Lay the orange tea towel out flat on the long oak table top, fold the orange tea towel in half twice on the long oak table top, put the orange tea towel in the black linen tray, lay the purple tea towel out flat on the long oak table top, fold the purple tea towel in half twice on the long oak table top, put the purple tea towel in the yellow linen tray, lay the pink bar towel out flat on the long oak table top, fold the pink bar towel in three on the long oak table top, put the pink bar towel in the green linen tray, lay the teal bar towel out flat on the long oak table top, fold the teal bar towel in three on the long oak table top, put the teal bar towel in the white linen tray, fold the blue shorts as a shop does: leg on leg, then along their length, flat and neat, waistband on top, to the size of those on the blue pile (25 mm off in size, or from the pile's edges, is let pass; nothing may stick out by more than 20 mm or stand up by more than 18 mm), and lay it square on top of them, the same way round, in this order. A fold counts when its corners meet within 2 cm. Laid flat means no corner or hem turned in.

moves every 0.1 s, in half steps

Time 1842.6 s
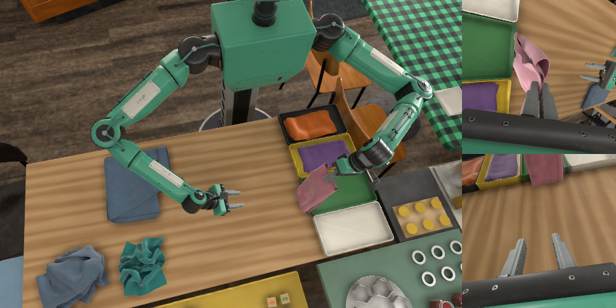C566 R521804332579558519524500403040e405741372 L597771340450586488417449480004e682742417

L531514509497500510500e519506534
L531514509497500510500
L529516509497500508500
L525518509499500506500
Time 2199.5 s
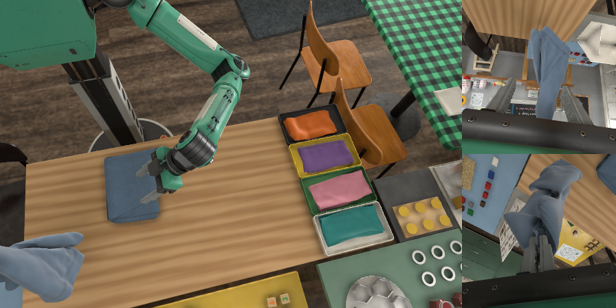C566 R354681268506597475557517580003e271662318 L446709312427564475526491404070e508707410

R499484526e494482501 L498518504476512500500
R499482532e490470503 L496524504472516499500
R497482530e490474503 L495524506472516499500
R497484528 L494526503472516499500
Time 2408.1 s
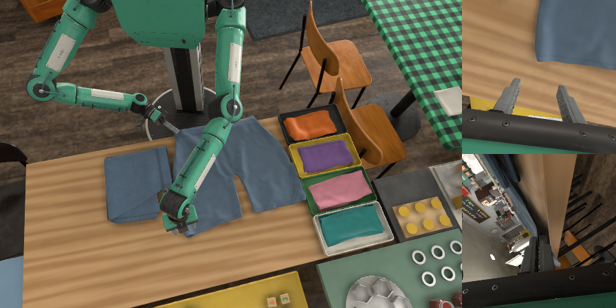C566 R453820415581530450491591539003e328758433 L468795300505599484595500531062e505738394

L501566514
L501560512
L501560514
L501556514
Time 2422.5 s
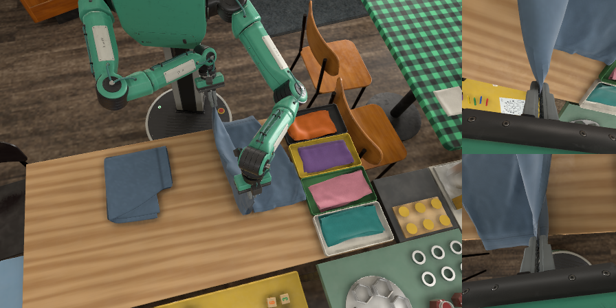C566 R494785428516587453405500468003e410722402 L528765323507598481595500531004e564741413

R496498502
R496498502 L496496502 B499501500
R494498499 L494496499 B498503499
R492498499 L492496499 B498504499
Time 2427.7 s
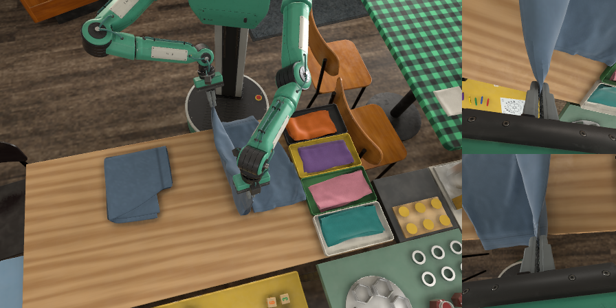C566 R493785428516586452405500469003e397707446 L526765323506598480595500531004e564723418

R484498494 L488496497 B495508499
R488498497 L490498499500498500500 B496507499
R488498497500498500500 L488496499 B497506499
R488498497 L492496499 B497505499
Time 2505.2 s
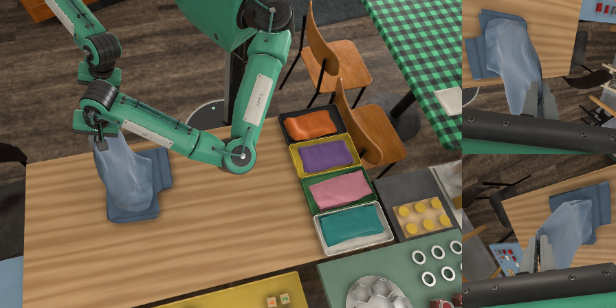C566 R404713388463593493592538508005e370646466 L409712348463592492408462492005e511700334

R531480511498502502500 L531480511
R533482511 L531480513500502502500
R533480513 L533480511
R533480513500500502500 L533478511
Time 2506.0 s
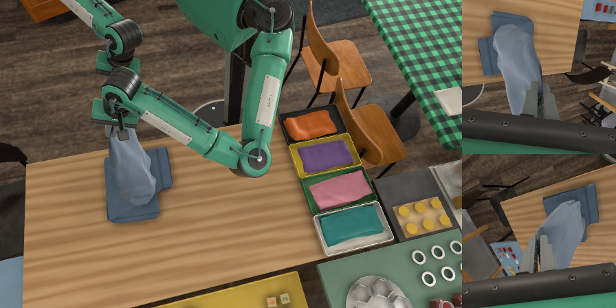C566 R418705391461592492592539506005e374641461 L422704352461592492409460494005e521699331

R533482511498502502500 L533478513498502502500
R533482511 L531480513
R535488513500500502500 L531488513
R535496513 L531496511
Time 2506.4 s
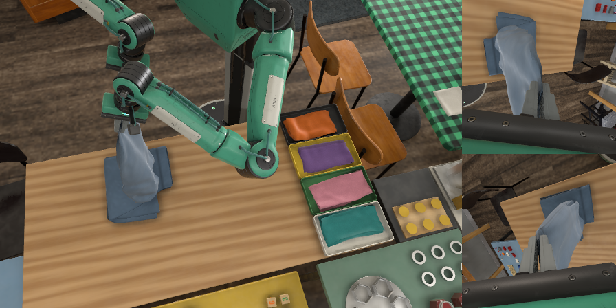C566 R426703393460591492591541506005e378638458 L429701354460591492409460494005e525698330

R535498511 L535498510500500502500
R535498510500502502500 L535496510
R535498511 L535496511500502502500
R537498514 L533496513
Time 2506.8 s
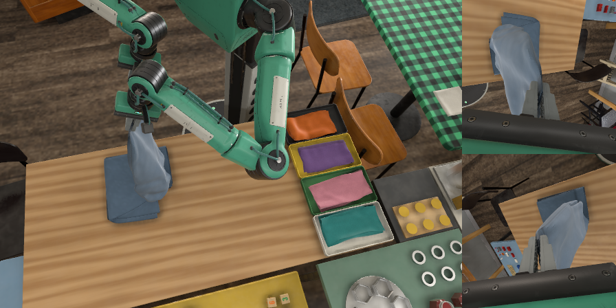C566 R433703395459591492591542505005e381637453 L437701355459591492409458495005e532698329

R535498513 L533496513500500502500
R533498513500500502500 L533496513
R531498511 L535498513
R531498511498500502500 L535496511500500502500
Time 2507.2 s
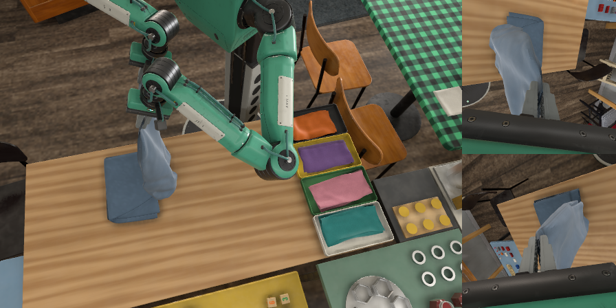C566 R440703397458590492590543505005e385637449 L444701357458590492410458495005e539699329

R533498513 L533496511
R531498513500500502500 L531498511
R519498510 L519498508
hold
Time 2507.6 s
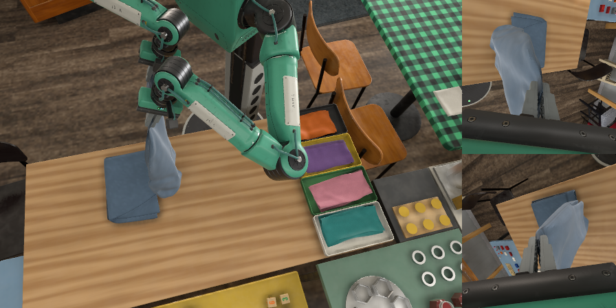C566 R446703398457590492590544505005e389636446 L449701358457590492410457494005e545698329

hold
hold
hold
hold
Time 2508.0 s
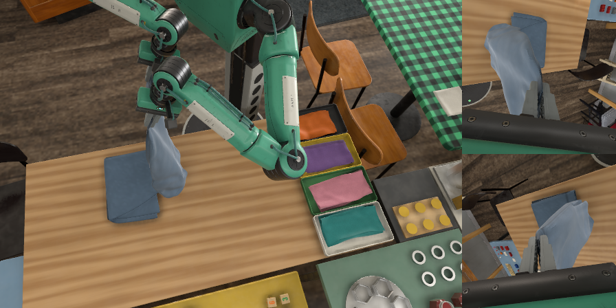C566 R445703398457590492590543506005e389636446 L449701358458590492410457494005e545698329

hold
R501498506
hold
hold
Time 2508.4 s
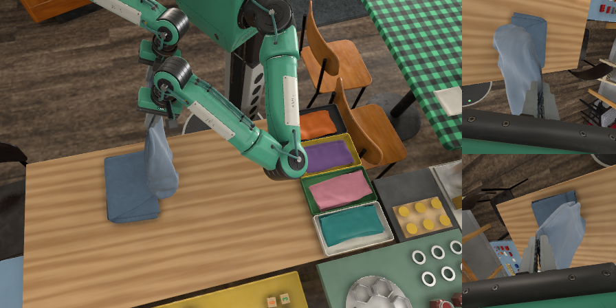C566 R445703398457590492590543506005e389636446 L449701358458590492410457494005e545698329

hold
hold
hold
hold
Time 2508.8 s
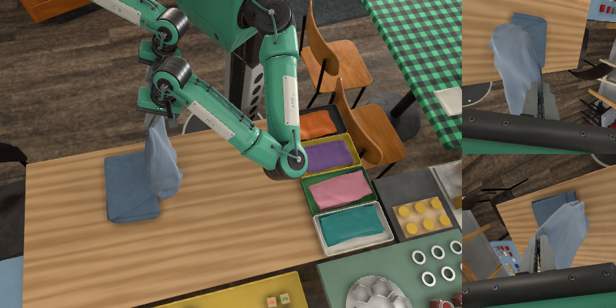C566 R445703398457590492590543506005e389636446 L449701358458590492410457494005e545698329

hold
hold
hold
hold
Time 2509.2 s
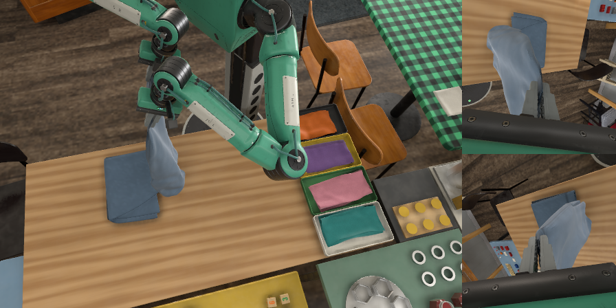C566 R445703398457590492590543506005e389636446 L449701358458590492410457494005e545698329

hold
hold
hold
hold
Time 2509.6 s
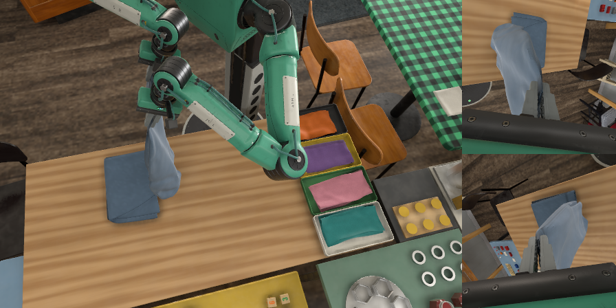C566 R445703398457590492590543506005e389636446 L449701358458590492410457494005e545698329

hold
hold
hold
hold
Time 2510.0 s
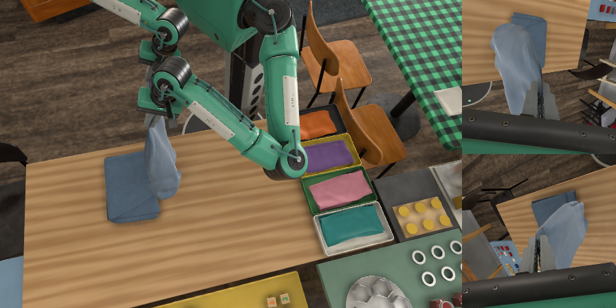C566 R445703398457590492590543506005e389636446 L449701358458590492410457494005e545698329

hold
hold
hold
hold
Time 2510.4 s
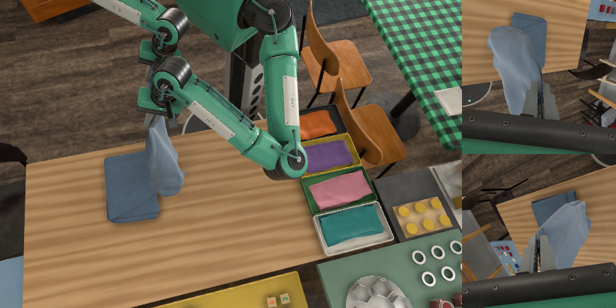C566 R445703398457590492590543506005e389636446 L449701358458590492410457494005e545698329

hold
hold
hold
hold
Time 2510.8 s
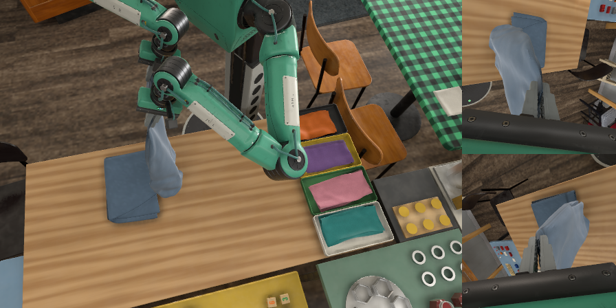C566 R445703398457590492590543506005e389636446 L449701358458590492410457494005e545698329

hold
hold
hold
hold
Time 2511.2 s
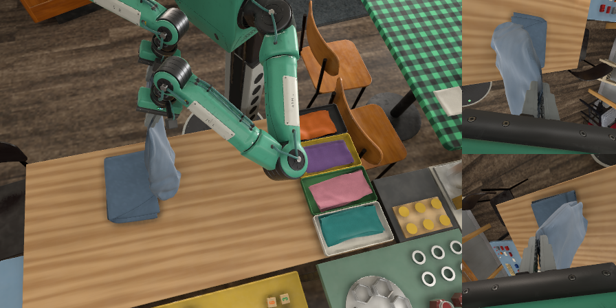C566 R445703398457590492590543506005e389636446 L449701358458590492410457494005e545698329

hold
hold
hold
hold
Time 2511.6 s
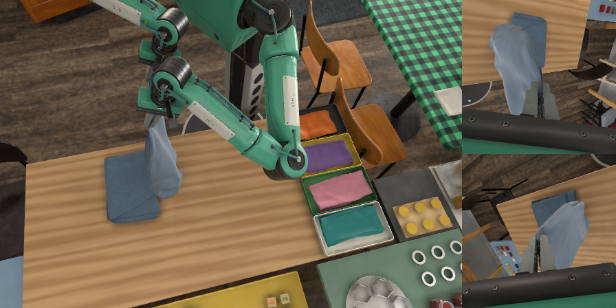C566 R445703398457590492590543506005e389636446 L449701358458590492410457494005e545698329

hold
hold
R499502492 L501500492
R498504480 L502506480
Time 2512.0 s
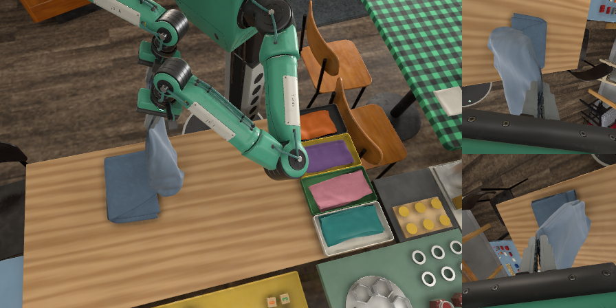C566 R445703397457590492590543506005e389636446 L449702357458590492410457494005e545698329

R499506472500498500500e509504489 L503508472500498502500
R501508472e509504491 L501508472
R499508474500496502500 L500506476500498500500e516498500
R494508477 L500506480500498500500
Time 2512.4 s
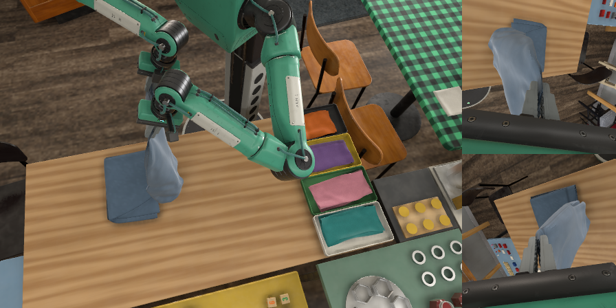C566 R445705390457590492589544508005e391637443 L449704350457590492410457493005e550699329

R487510487498498500500 L489508485
R482514496498500498500 L481514492
R478514498 L476514498
R478516498 L476514500
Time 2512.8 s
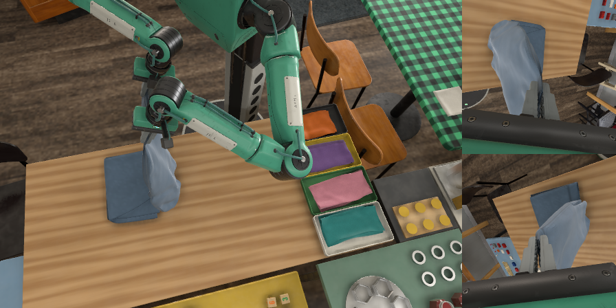C566 R441709388458590492590543508005e389640444 L445708348457590492410457492005e549700330

R480516496500500500500 L478514498498500498500
R482514496 L480514496
R480514496500500498500 L480514498
R476514498 L478514498500500500500
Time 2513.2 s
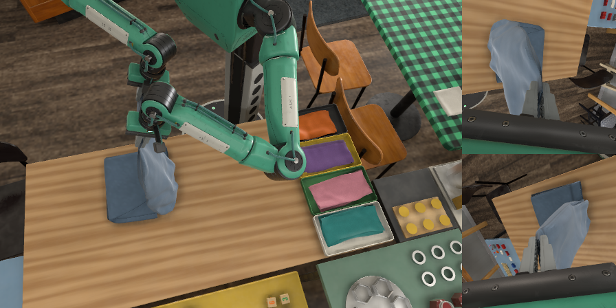C566 R436713386459591492590542508005e387642445 L441711346459591492410458492005e545701330

R472512499 L472512501
R468508501 L468506503500500498500
R466506503498500498500 L466504501
R468506503 L466504501
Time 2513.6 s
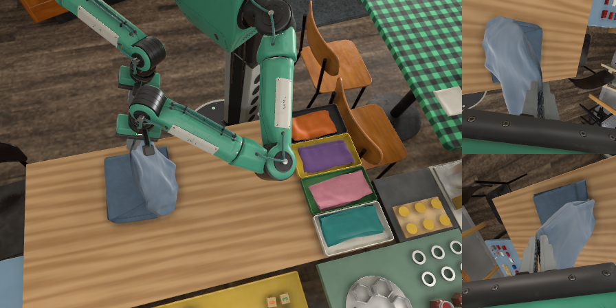C566 R429715386460591492591541508005e383644448 L434714345460591492409459492005e538703330

R470506501 L468504503
R470506499500500500500 L470504503
R468506501 L470504501500500498500
R467506505500500498500 L468506499
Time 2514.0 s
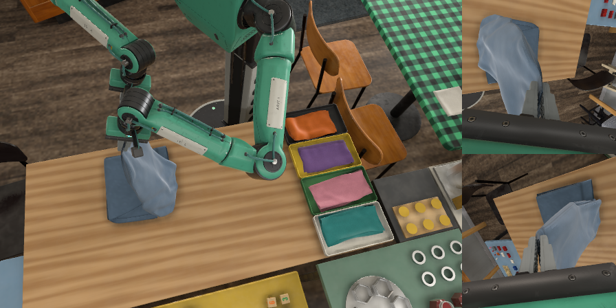C566 R423717385460591492591541508005e379646452 L427715345461592492409460492005e532703331

R465506505 L466506501
R466506503e486504517 L466506503498500500500
R468504501e486502517 L470504503
R468504501500500498500e486506517 L472504501500500498500
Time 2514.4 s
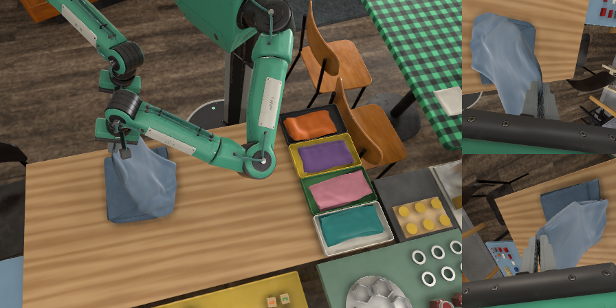C566 R415718385461592492591540508005e376647456 L420717345462592492408461492005e525704332

R470506503 L472504503
R471506505 L471504505
R473504505 L471504507
R473506505 L471504507498500500500
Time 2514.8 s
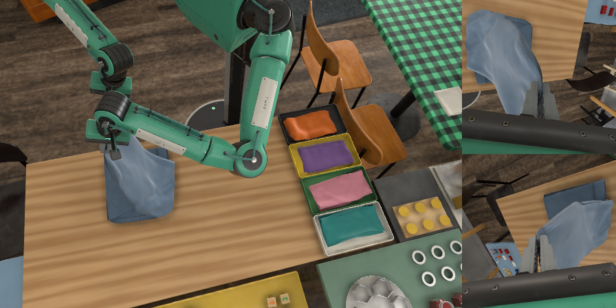C566 R409720385462592492592539508005e373648459 L413719345462592493408462492005e519704333

R473506505 L471504505
R474504503498500498500 L473502505
R472504503 L474504503500500500500
R474506503 L473504505
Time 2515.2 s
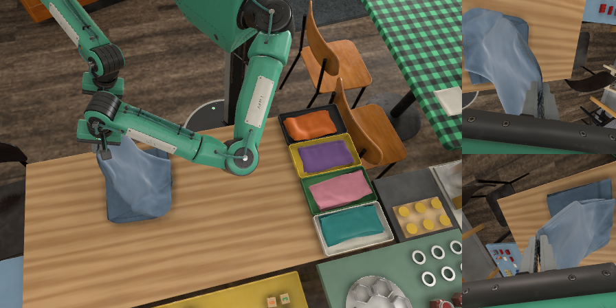C566 R403722385463592492592538508005e370650463 L407721345463593492408462492005e513704335

R473508505 L473506505
R471506505 L473504505
R471506505 L474504503
R473504505 L476504504500500500500
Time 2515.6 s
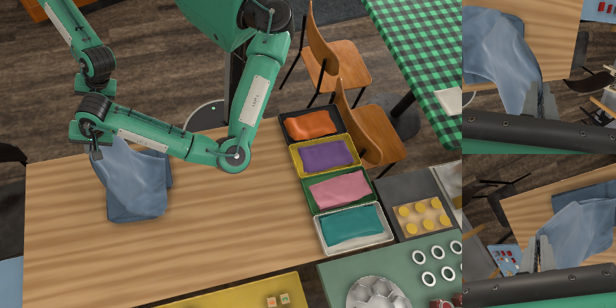C566 R397724386463593492592538508005e368651466 L401722346463593492408463492005e508704337

R483502504500500500500 L485502505
R496498504
hold
hold
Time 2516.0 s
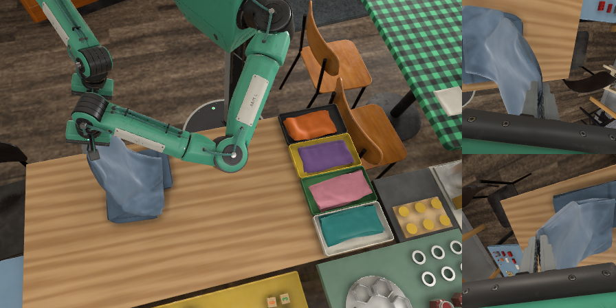C566 R395724386463593492592538508005e367652468 L400723346463593492408463492005e506704337

L502496502
hold
hold
R500498502 L500496504
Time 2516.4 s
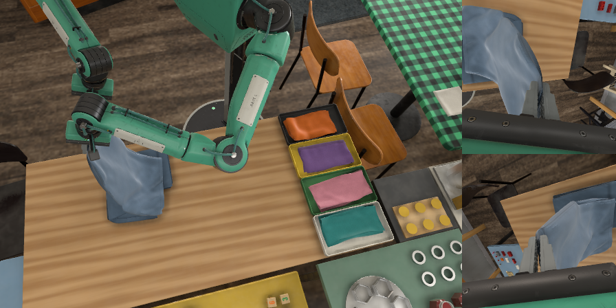C566 R395724386463593492592538508005e367652467 L400723346463593492408463492005e506704337

hold
L502496502
hold
hold
R502498502
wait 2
R496502502500500498500 L496500502
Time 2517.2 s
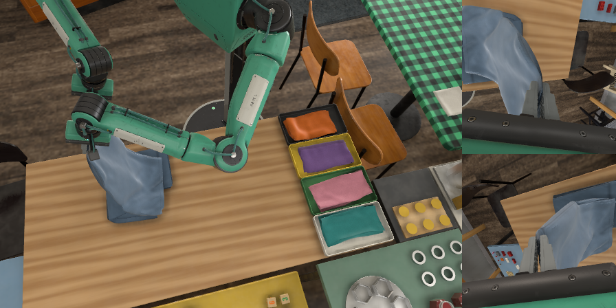C566 R395724386463593492592537509005e367652467 L399722346463593492408463492005e506704337

R486508501 L488506501500498498500
R478510500502498498500e496504504 L482510500
R476510502 L480512500500498498500
R478508500500498500500 L480512500500498500500
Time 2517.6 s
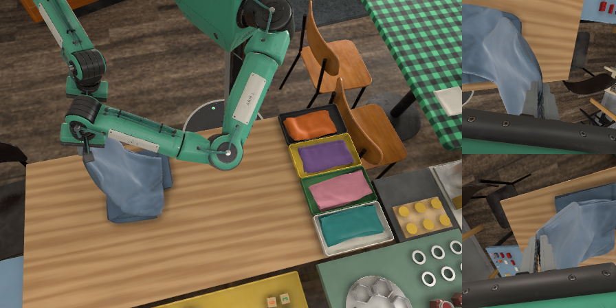C566 R390727385465593493593536510005e367652468 L395725345465593492407464490005e503703339

R478510500500498500500 L480512502502496500500
R476508500500496500500 L482510500
R478510502502496498500 L482510502500498498500
R480510502 L480510500500498498500
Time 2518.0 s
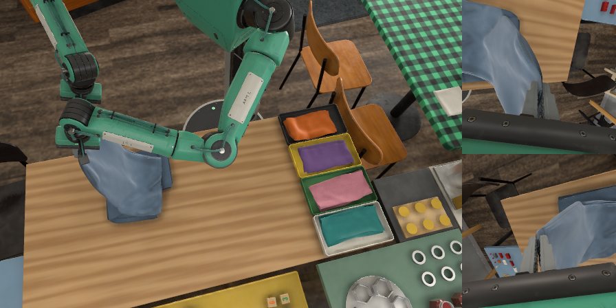C566 R385729385465594493593535513005e365654470 L391728345466594493407465488005e499704341

R478510500 L480510500
R476510500500498500500 L482510500502498500500
R476508500500496500500 L482510500502496500500
R478508500502496498500 L482510500
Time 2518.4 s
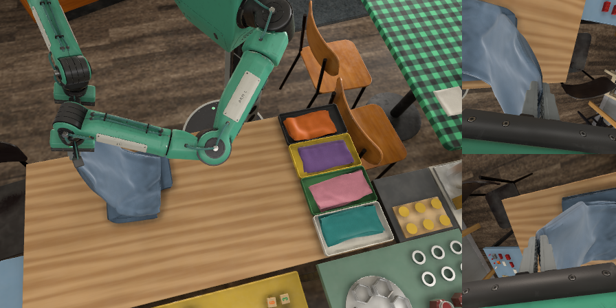C566 R380732384466594493593535515005e364656472 L386731345466594493407466485005e495704343

R478508500 L484510500500498500500
R486504501 L490506501
R496500502
R502498502
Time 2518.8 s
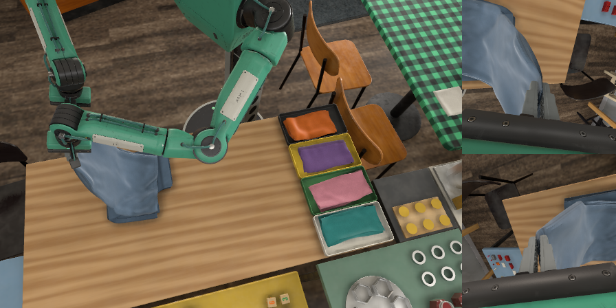C566 R377733384467594493593534515005e364657473 L384733345466594493407466485005e493704344

hold
hold
hold
hold
L502498500
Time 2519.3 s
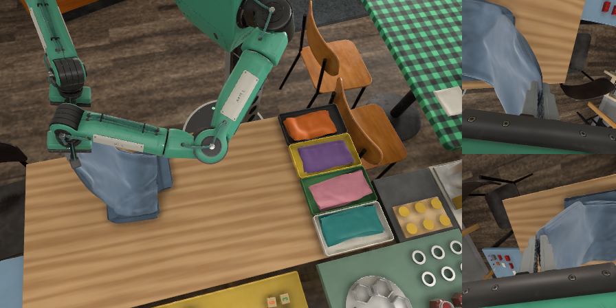C566 R377733384467594493593534515005e364657473 L384733344466594493407466485005e493704344

hold
hold
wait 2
R496498498500498500500 L496498500500498500500
R488498495 L488498497
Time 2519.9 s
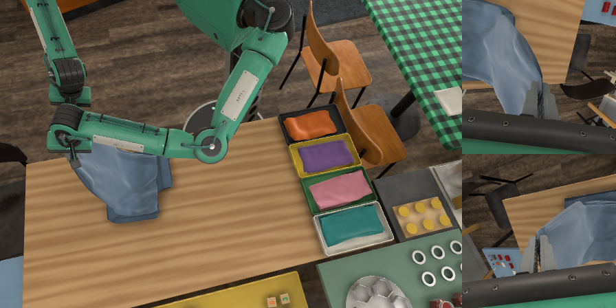C566 R376733384467594493593534516005e364658473 L384733344466594493407466484005e493704344

R484498494500498500500 L486498497502498500500
R482498494500498500500 L486498497
R482498494 L488498495500498500500
R484498494502498500500 L488498495500498500500
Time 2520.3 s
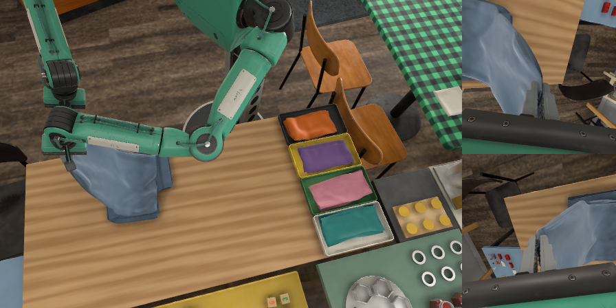C566 R372733382467594493593534517005e364658472 L380733343467594493407466483005e490703346

R484498496 L488498497500498500500
R488498497500498502500 L488498497500498500500
R492498499 L494498497500498500500
R498498502500498500500 L500498500
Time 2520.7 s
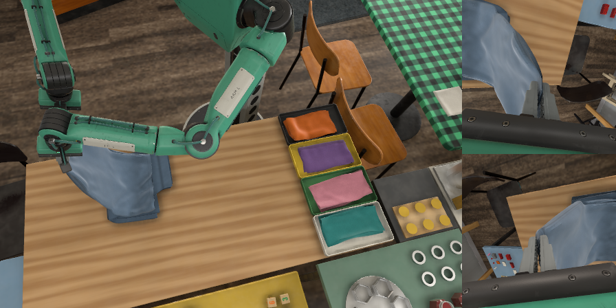C566 R369733381466594493592534518005e364659472 L378734342467594493408467481005e487702347

hold
hold
hold
hold
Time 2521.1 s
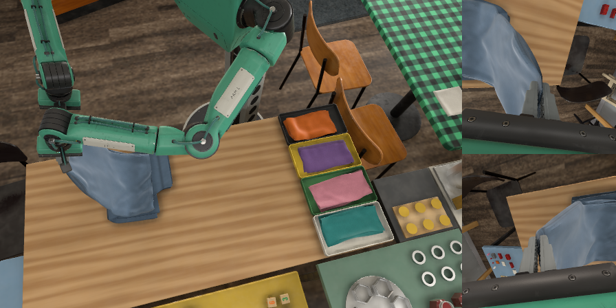C566 R369733381467594493592534519005e364659472 L378733342467594493408466481005e487702347

R504498500e505496492
hold
hold
R504496502
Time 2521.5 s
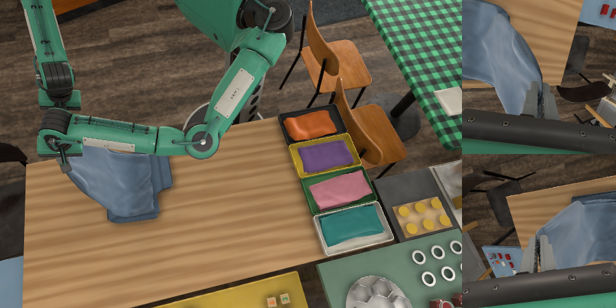C566 R369733381467594493592534519005e364658472 L378734342467594493408467481005e487702347

hold
hold
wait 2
R502512500 L502512500
R504526498 L504526500
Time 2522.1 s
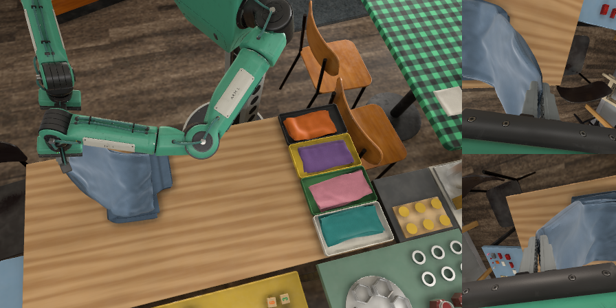C566 R369734381467594493592534519005e364658472 L378735341467594493408466481005e487703347

R506534499 L504534500
R506534499 L504532498500500502500
R504532498 L506530499
R504532498 L506530501
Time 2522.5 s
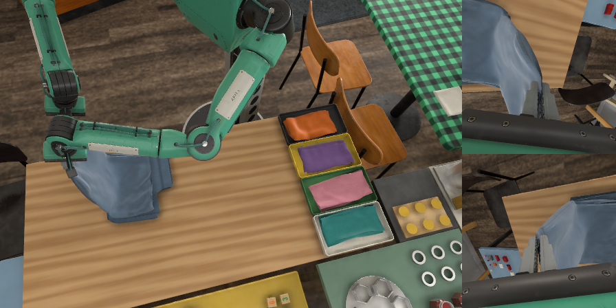C566 R370742380467594493592534519005e364663470 L378742341467594493408466481005e489707348

R506532499 L504530500
R508530501 L506530499
R514526503500502502500 L514526501500500502500
R522520504498502504500e508508485 L522520504500502504500
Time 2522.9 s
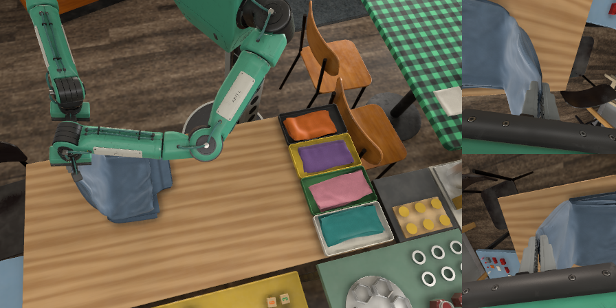C566 R371749380466594493592534518005e365667468 L379749341466594493408466482005e491710348

R528518505497500506500 L526516505499502506500
R527518507499500506500 L528518505499500506500
R527520507499500506500 L528520505499500506500
R527520507500500504500 L525520507500500504500
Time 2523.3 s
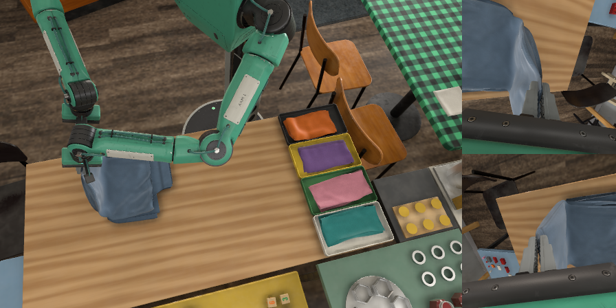C566 R377753381462592492591538518005e366668466 L384754342462592493409462483005e498715347

R525520507500500504500 L525518507500500504500
R525518507499500506500 L525518507499500506500
R525518507499500506500 L526518505497500506500
R527518507497502506500 L525518507497500506500
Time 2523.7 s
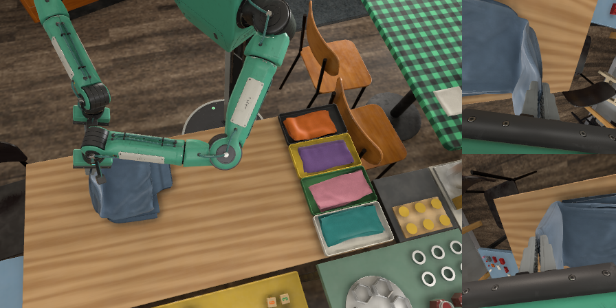C566 R382758382459591492589542518005e368671463 L389758342459591492411458483005e505719346

R527518507497502506500 L527516507499500506500
R527518509499500506500 L527518507499502506500
R525518509499500506500 L526518505
R525520507499500506500e514510479 L525518507500500504500
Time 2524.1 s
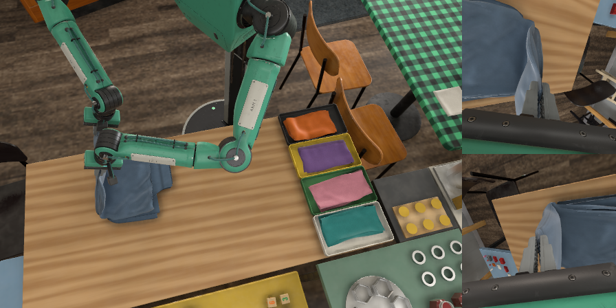C566 R388762383455589492587546516005e370673460 L395763343456589492412455484005e512722345

R525520509499500506500 L525518507499500506500
R525520509499500506500 L523520506499500508500
R525520509497500506500 L522520506497500508500
R523520508497500506500 L521522508497500508500
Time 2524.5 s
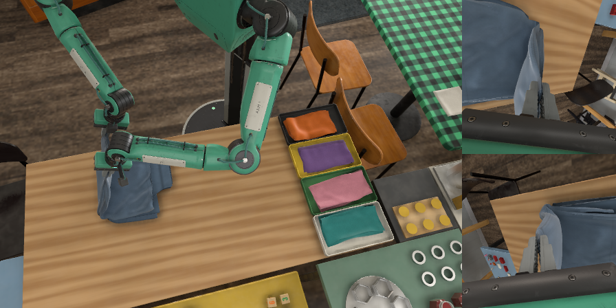C566 R393767384451587491585550516005e373676457 L400767344451587491415451484005e520726345

R521520508499500508500 L521522510499500508500
R521522508499500508500 L523522508499500506500
R523522506497500506500 L523520508499500506500
R523522506497500506500 L525520509499500508500
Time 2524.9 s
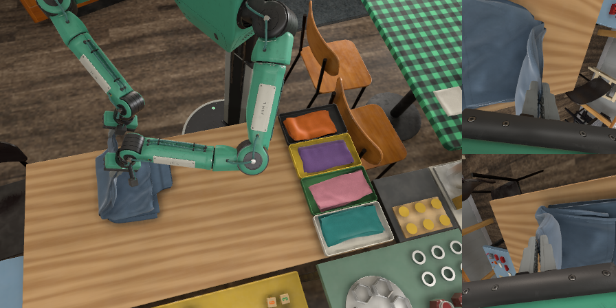C566 R398772385447584490583554515005e375680453 L405773345447585490417447484005e527729346

R523522508499500508500 L523520508497500508500
R523522510499500508500 L523520508497500506500
R523520508497500508500e520516480 L523522508499500506500
R523520508497500506500e520516480 L523522508499500508500
